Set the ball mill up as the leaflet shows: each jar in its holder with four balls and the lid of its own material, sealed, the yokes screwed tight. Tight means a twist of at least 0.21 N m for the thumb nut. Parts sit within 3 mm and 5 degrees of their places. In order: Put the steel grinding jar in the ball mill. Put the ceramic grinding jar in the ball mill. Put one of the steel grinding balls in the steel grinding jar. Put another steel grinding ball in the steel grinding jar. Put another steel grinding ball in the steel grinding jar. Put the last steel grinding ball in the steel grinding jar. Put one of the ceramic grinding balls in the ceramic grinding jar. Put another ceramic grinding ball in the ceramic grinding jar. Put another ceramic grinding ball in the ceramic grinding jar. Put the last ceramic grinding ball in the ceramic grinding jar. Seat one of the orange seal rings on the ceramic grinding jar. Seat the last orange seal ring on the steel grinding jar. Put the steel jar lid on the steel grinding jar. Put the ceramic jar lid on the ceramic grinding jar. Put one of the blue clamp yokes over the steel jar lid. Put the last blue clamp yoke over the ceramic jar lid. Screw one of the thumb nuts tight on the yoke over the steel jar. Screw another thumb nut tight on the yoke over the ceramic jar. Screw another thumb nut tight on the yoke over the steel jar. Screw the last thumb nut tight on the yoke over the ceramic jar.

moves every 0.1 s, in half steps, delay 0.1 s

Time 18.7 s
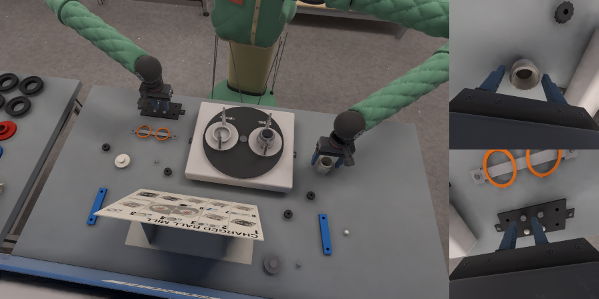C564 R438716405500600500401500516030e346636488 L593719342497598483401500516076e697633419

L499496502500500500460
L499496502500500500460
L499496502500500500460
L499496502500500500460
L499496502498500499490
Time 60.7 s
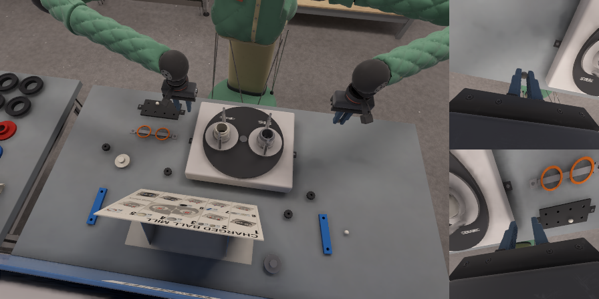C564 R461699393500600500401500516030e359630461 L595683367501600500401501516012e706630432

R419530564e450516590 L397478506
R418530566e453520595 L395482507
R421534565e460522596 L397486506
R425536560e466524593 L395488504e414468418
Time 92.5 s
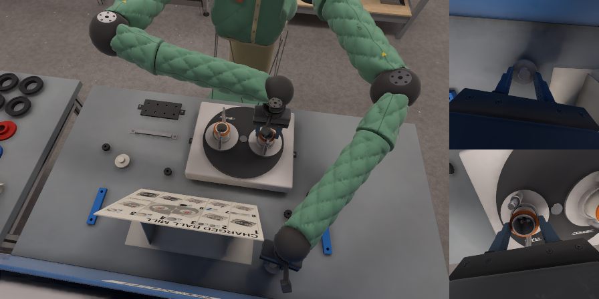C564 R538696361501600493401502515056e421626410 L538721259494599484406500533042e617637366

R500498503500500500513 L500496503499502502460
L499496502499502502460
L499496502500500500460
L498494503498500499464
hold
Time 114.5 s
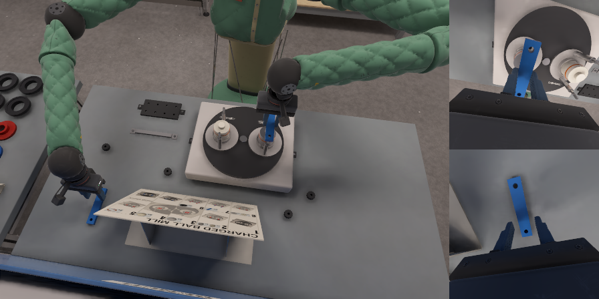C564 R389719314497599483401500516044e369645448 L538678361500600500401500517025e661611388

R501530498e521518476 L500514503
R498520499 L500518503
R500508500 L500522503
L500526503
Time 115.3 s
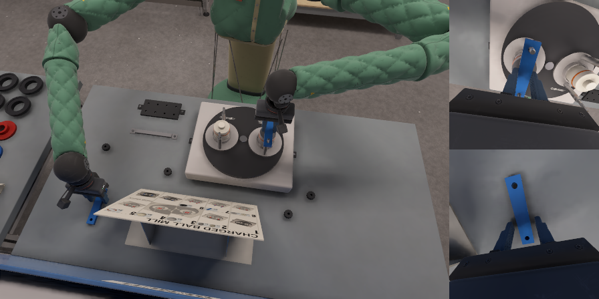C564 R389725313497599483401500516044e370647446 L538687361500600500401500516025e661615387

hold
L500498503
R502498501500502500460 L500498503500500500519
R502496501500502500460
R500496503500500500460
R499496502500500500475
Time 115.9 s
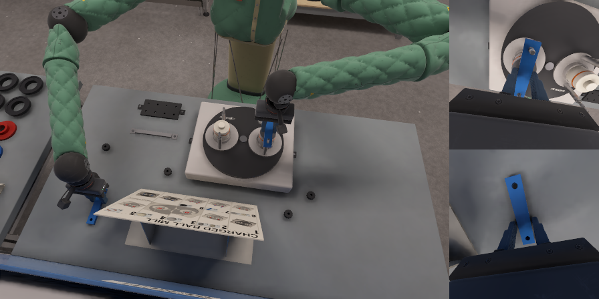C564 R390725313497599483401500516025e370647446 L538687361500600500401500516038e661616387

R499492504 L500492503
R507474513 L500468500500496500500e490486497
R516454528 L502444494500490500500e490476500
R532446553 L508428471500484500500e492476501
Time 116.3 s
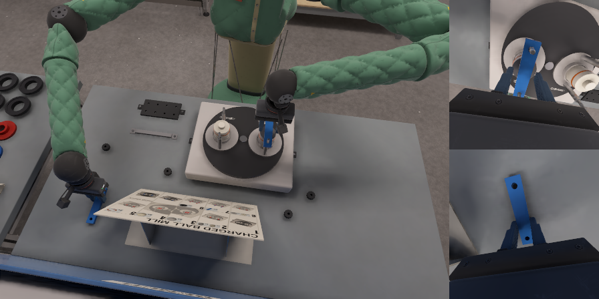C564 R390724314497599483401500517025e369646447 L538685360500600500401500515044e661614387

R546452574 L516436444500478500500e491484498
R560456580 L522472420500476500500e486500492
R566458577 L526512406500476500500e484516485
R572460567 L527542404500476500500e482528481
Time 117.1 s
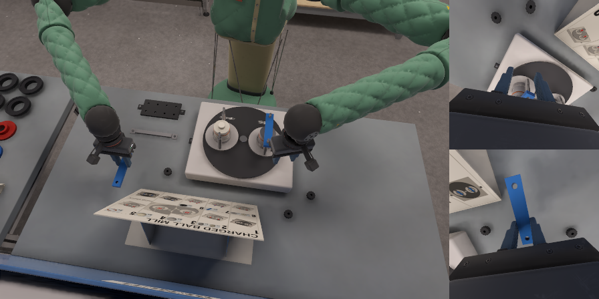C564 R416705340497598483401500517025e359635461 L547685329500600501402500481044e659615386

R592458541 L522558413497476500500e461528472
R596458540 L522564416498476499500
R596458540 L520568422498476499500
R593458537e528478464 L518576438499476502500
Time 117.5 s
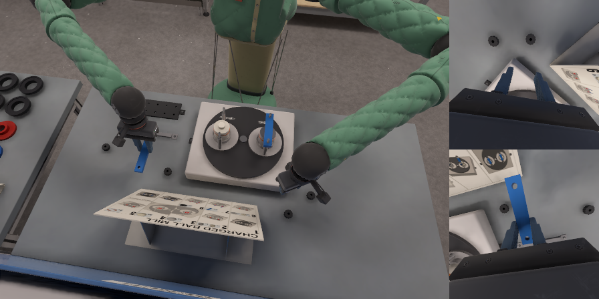C564 R436696350497598483401500517025e361631459 L552698310500600501407501463044e654621382

R596458537 L513578451497478500500e460540474
R597458535 L507568472497486500500
R594458536 L500548490497492500500
R594462536 L500526500
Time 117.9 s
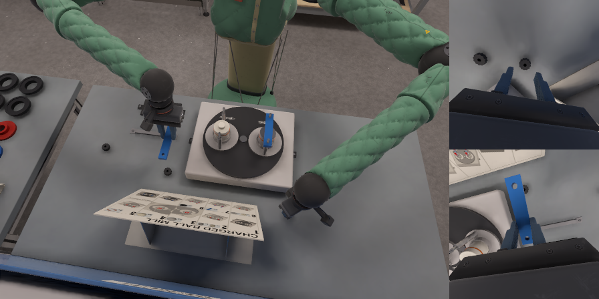C564 R457688357497599483401500517025e366624453 L555714298500600501413500450044e650627378

R594458536498498499500
R594458536
R595460534
R594462533e555478449
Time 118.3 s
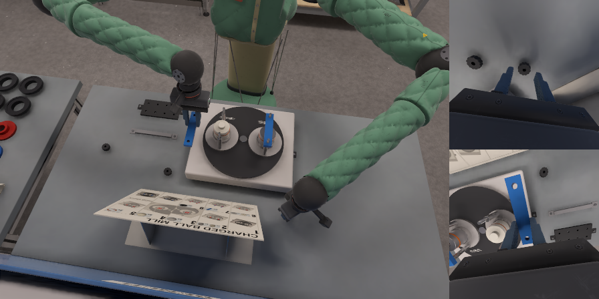C564 R477680364497598482401500516025e374620444 L555717298500600500414500448044e649629378

R591466533e555476452
R572484528 L500496503
R548504520
R521512512
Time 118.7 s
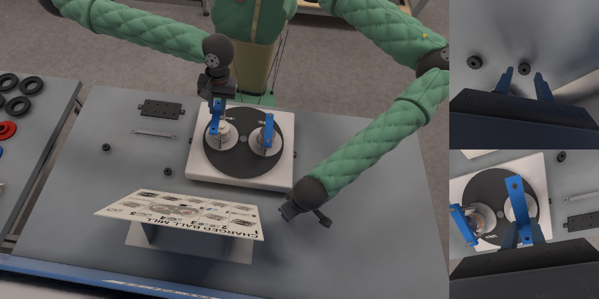C564 R497674371497598483401500516025e385614435 L555717298500600500414500449044e649629378

R506512505
hold
hold
R499496504
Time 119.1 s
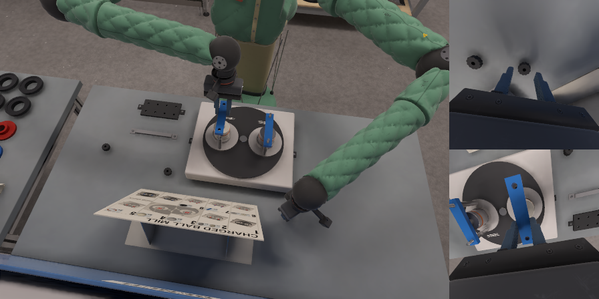C564 R499677372498598483401500516025e386615433 L555717298500600500414500449044e649629378

hold
hold
hold
L498496503
hold
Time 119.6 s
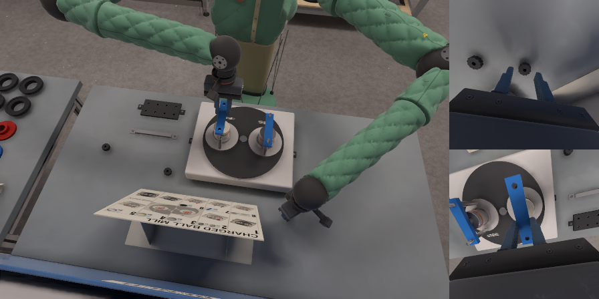C564 R500677372497598483401500516025e386615433 L555717298500600500414500449044e649629378

hold
hold
R499502504503502500500 L499514502
R499510504506502499500 L497530500
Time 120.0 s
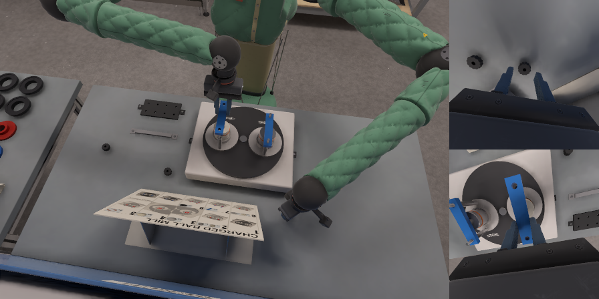C564 R500677372497599483401500516025e386615433 L555718298500600500414500449044e649629378

R499518504 L499536502
R499520502 L499526502
R498522503 L498514503
R499524504 L498500503
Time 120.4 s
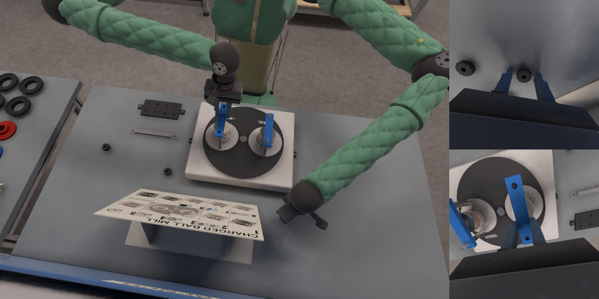C564 R500682372497599485401500517025e386618433 L555725298500600500414500449044e648633377

R499524504
R500520503
R499512502
hold
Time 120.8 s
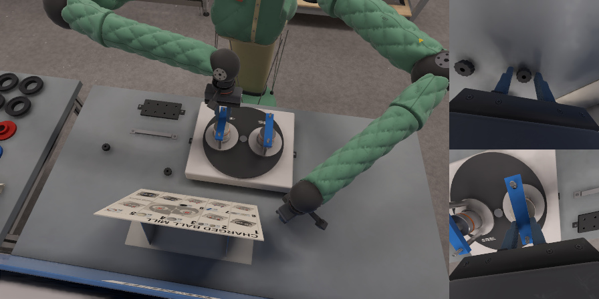C564 R500687372497599485401500517025e386621432 L555725298500600500414500449044e648633377

hold
R499498504500500500519 L500496503500500500460
L500496503500500500460
L499496502500500500464
R499498502
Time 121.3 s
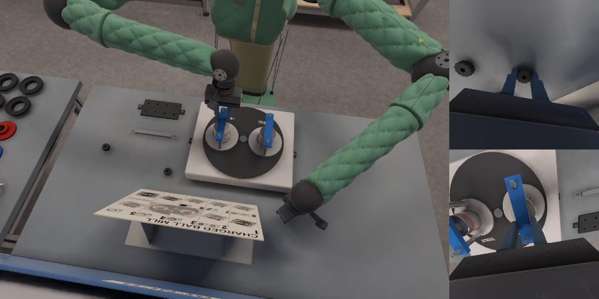C564 R500687372497599485401500517038e386621432 L555725298500600500414500449028e648633377

R499494502 L499492504e482500491
R496474505502498501500 L499472507500496500500
R491452505503496500500 L496446515498490499500
R468450493503492500500 L493428535498482499500
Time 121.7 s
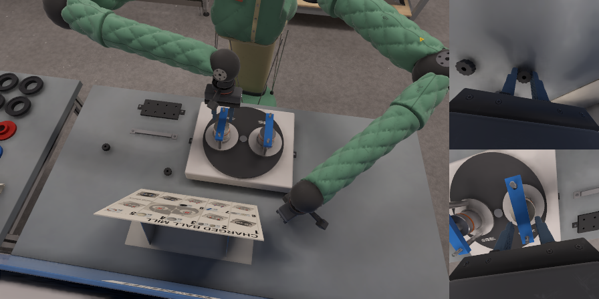C564 R499685372497599486401499516044e386620432 L555723298500600500415500447028e649631378

R441462474504488501500 L488420554500476500500e511472509
R425496459506488499500e473514522 L484422569503474500500e513468510
R425528454506488499500 L481430574503474500500e507470508
R426546452506488499500 L478432574501472498500
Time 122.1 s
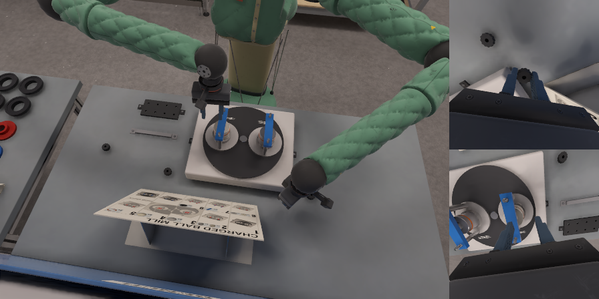C564 R489679367498599489400499509044e381619438 L553708309500600500424500435028e654624381

R430548453504488501500 L475434574500472500500
R430548456504488501500 L472432575500472500500
R432548457504488501500 L469432575502472501500
R430550456504488501500 L466432575503472500500e492470501
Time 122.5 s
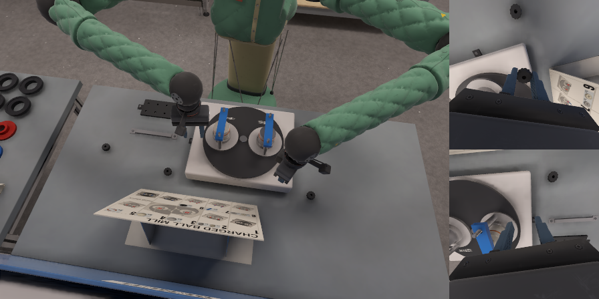C564 R473690356499600493400499499044e376626441 L548694324500600499440499420028e658617385

R430550456503488500500 L466434573501472498500e486466499
R430550456503488500500 L465436571500474500500e481468498
R434554458504488501500 L465442567500476500500
R441560462504488501500e511536486 L471464556502482501500
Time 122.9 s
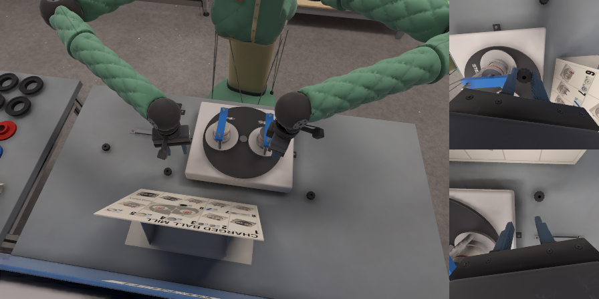C564 R458701346500600497401500490044e374633442 L540680340500600499458500409028e658609386

R454562471503490500500e512536484 L481490541502488501500
R472552483502494501500 L490506523
R487538495500496500500 L495508509
R496518499 L499506504
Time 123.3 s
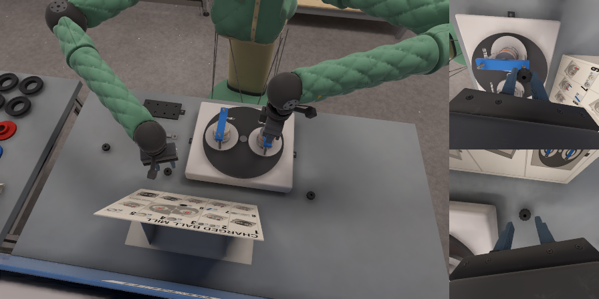C564 R448715339500600500402500483044e375639441 L536676348500600500467500406028e656606386

hold
hold
hold
L499502502500500497500
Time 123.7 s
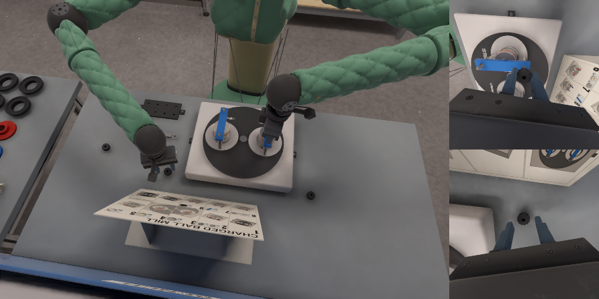C564 R448717339500600500402500482044e375641441 L536677348499600500467500406028e656606386

L497508500
L497512500
L500516503
L499518504
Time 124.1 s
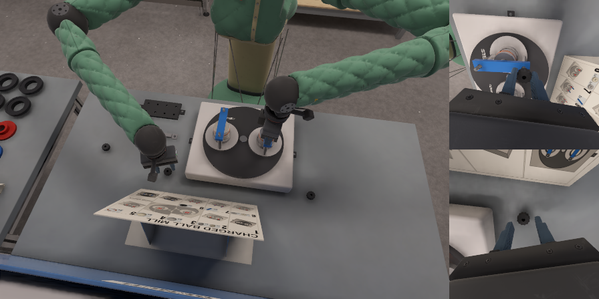C564 R448717338500600500402500482044e375641441 L536679348501600500467500406028e655607385

L500520503
hold
hold
L499498502
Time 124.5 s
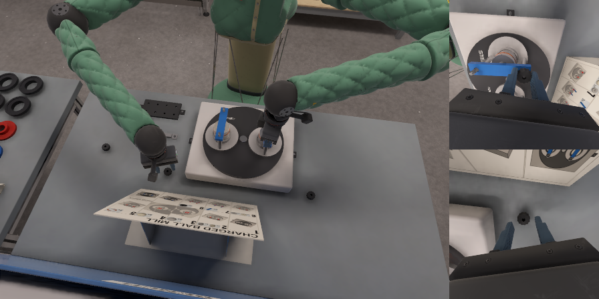C564 R448717338500600500402500482044e375641441 L536683348500600500467500406027e656609385

hold
L499498502500508500500
L499498502500544500500e489508491
L499498502500582500500
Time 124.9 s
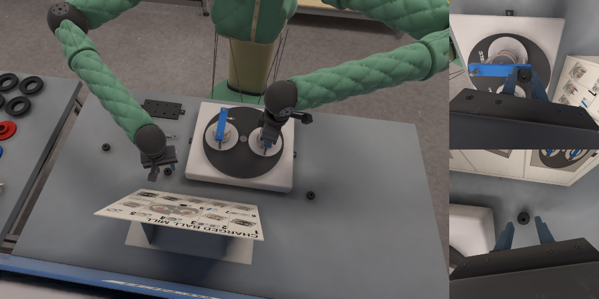C564 R448717339500600500402500482044e375641441 L536683348500600500461500408027e656609385

L499498502500600500500e490516490
L499498502500604500500
L499498502500604500500e490516490
L499498502500602500500
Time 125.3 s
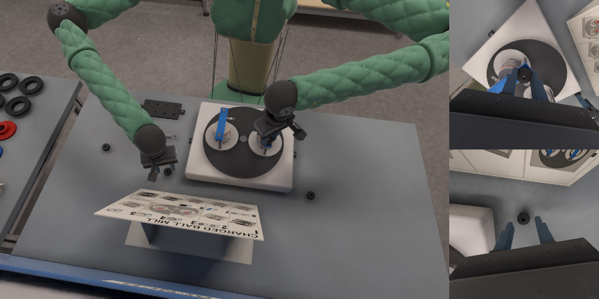C564 R448717339500600500402500482044e375641441 L536683348500600500409500458027e656611385

L499498502500604500500e489514491
L499498502500602500500
L499498502501602498500
L499498502501604498500e487514490
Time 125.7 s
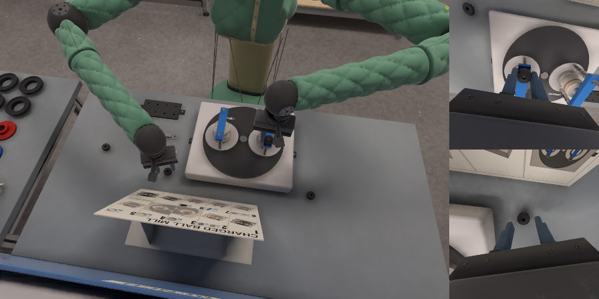C564 R448717339500600500402500482044e375641441 L536683348500600500406500534027e657613384

L499498502500604500500
L499498502500606500500e489512491
L499496502501604498500
L499496502501604498500
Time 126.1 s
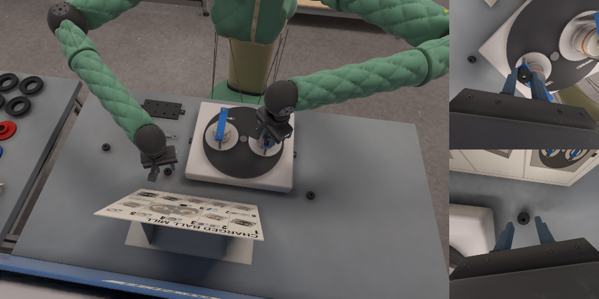C564 R448717338500600500402500482044e375641441 L536683348500600500457500590027e657615384

L499496502500606500500e489514491
L499496502502602501500
L499496502501602498500e489512491
L499496502501604498500
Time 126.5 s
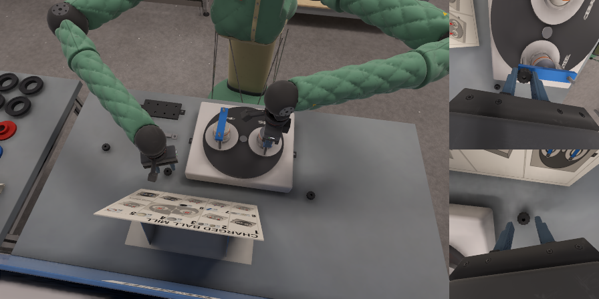C564 R448717339500600500402500482044e375641441 L536683348500600500534500594027e657618384

L499496502501602498500e487512490
L499496502501602498500
L499496502501602498500e489510491
L499496502501604498500
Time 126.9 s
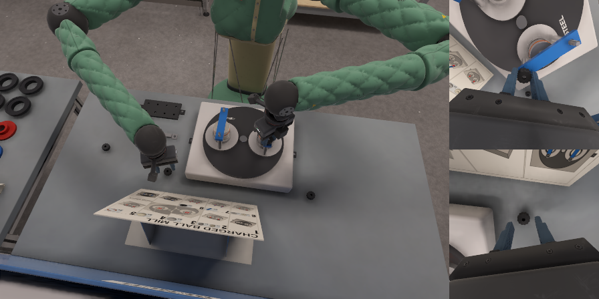C564 R448717339500600500402500482044e375641441 L536683348500600500590500544027e657620384

L499496502501604498500e489510491
L499496502501604498500
L499496502500604500500e489510491
L499496502500604500500
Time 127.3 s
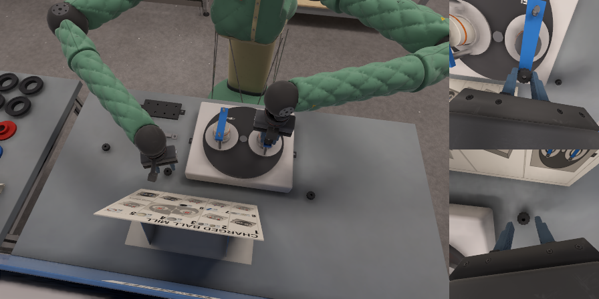C564 R448717339500600500402500482044e375641441 L536683348500600500595500468027e657621383

L499496502500604500500e489510491
L499496502500596500500
L499496502500560500500
L499496502500522500500
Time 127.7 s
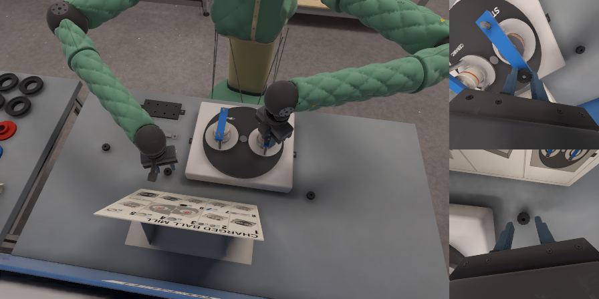C564 R448717339500600500402500482044e375640441 L536683348500600500550500413027e658623383

L499496502500504500500
hold
hold
L499496502500498500512
hold
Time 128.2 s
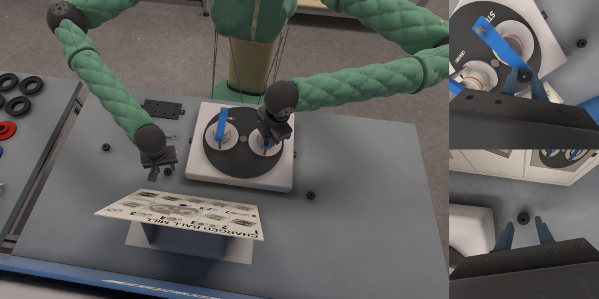C564 R448717339500600500402500482044e375640441 L536683348500600500546500411027e658623383

hold
hold
L498496503500492500500
L499496504500454500500
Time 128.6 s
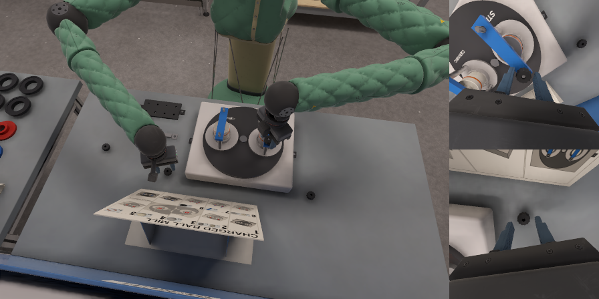C564 R448717338500600500402500482044e375640441 L536683348500600500547500412039e658623383

L499496504500414500500e488498493
L498496503498394499500
L498496503498390499500e488496493
L500498503500390500500
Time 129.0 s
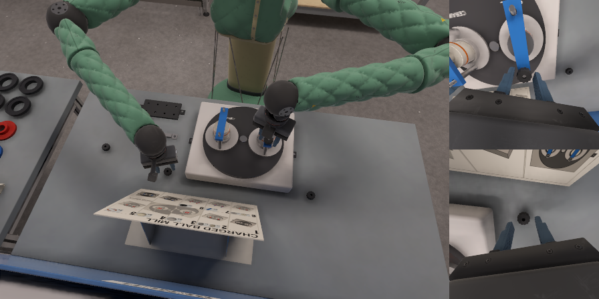C564 R448717339500600500402500482044e375640441 L536683348501600500590499456039e657622383

L499496502500390500500e489498494
L499496502500392500500
L498496503498390499500e488496493
L500498503498392499500
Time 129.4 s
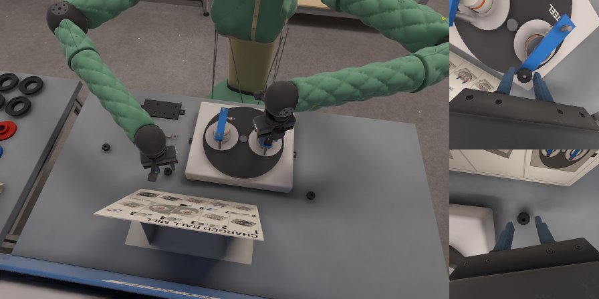C564 R448717338500600500402500482044e375640441 L536683348500600500593500537039e657621383

L500496503500390500500e489494494
L499496502500390500500
L498496503498388499500e487494495
L499498504498390499500
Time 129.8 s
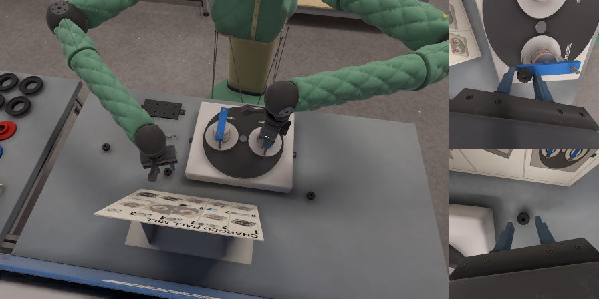C564 R448717339500600500402500482044e375640441 L536683348500600500536500593039e657619383

L499496502500390500500e489496494
L499494502500390500500
L499498504500390500500e488494493
L499500504500392500500
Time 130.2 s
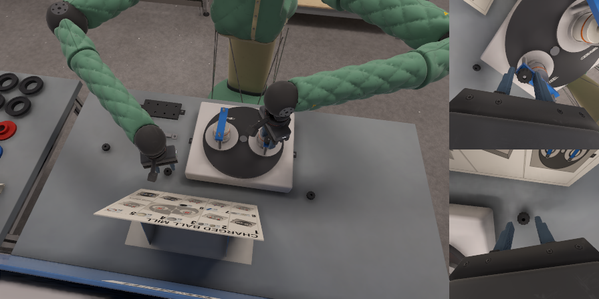C564 R448717339500600500402500482044e375640441 L536683348501600500456500590039e657617384

L498496503498390499500e487494495
L498496503498392499500
L499494502497392500500e489496494
L499496502499390502500
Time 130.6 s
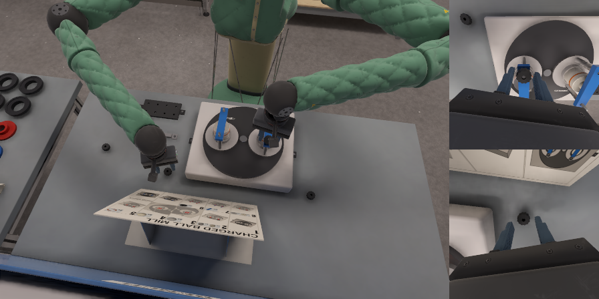C564 R448717338500600500402500482044e375641441 L536683348501600500404501528039e656616384

L499498504500390500500e488494493
L500498503500390500500
L499496502498390499500e487492495
L498496503500392500500
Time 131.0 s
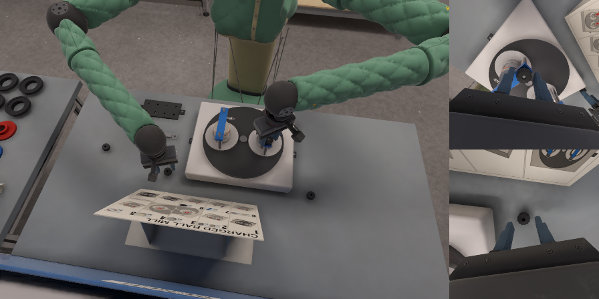C564 R448717339500600500402500482044e375640441 L536683348500600500414500449039e656613384

L498496503500398500500e487492495
L499496502500436500500
hold
hold
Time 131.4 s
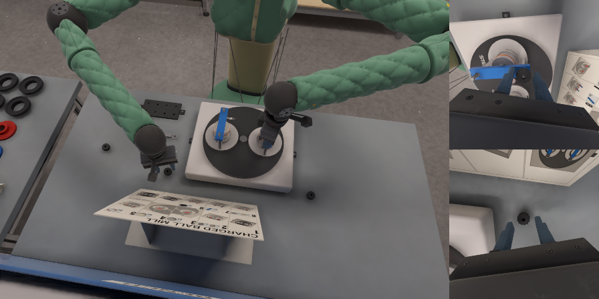C564 R448717339500600500402500482044e375640441 L536683348500600501457501410039e656611384

L499496504498500499500
hold
hold
L499498502500500500461
